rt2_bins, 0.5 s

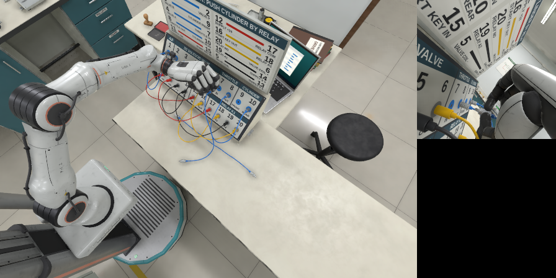R 734 -98 211, 4 -71 -71, 42 -63 65, 0, tips 25 53 155, 26 79 157, 9 64 89, -15 61 79, -31 59 72. Base. Camera 385 -414 892, 24 26 -93, 65 -76 -5

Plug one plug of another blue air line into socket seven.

0 139 132 114 127 130 131 255 127 123 131 127 132 131 128 128 128 128 128 128 128 128 128 128 128 128
